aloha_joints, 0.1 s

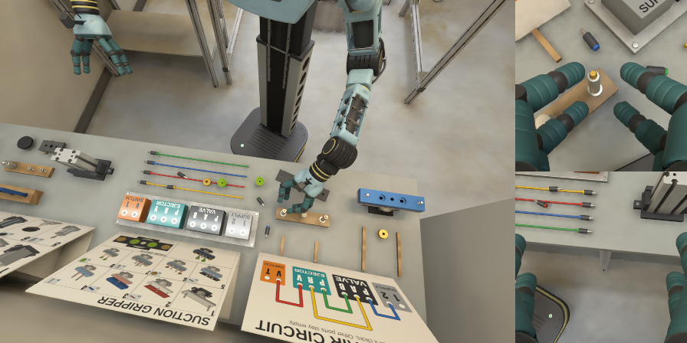R joints -12 35 22 131 59 -83 73, 447 -301 286, 58 34 -74, 50 -87 0, 112, tips 19 -66 131, 19 66 131, -19 66 131, -19 -66 131. L joints -20 17 18 107 47 -53 54, 453 349 93, 67 -21 -71, -29 -96 1, 26, tips 19 22 130, 19 -20 129, -19 -19 130, -19 19 129. Torso joints 831. Base. Camera 616 373 803, -26 -22 -94, -55 84 -4
[-0.352, 0.305, 0.313, 1.864, 0.824, -0.925, 0.935, 0.23, 0.019, 0.022, 0.130, 0.019, -0.020, 0.129, -0.019, -0.019, 0.130, -0.019, 0.019, 0.129, -0.201, 0.609, 0.384, 2.288, 1.026, -1.447, 1.277, 1.00, 0.019, -0.066, 0.131, 0.019, 0.066, 0.131, -0.019, 0.066, 0.131, -0.019, -0.066, 0.131, 0.831, 0.000, 0.000, 0.000]

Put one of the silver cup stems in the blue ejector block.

[-0.351, 0.305, 0.313, 1.861, 0.824, -0.925, 0.934, 0.31, 0.019, 0.026, 0.132, 0.019, -0.025, 0.131, -0.019, -0.025, 0.131, -0.019, 0.026, 0.131, -0.199, 0.610, 0.383, 2.287, 1.025, -1.447, 1.278, 1.00, 0.019, -0.066, 0.131, 0.019, 0.066, 0.131, -0.019, 0.066, 0.131, -0.019, -0.066, 0.131, 0.831, 0.000, 0.000, 0.000]
